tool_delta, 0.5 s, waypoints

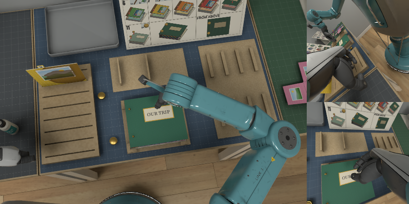R 22 880 271, -41 88 -25, 50 45 74, 14, tips 15 33 124, 21 62 125, 4 62 125. L -386 886 93, 0 100 0, -99 0 -15, 23, tips 16 -20 106, 17 -73 107, 6 -44 74. Base. Camera 979, 0 95 30, 100 0 0

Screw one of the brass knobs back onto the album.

R617472551469472444500t500500500i500501500m500500500 L500500500500500500501t500500500i500500500m500500500
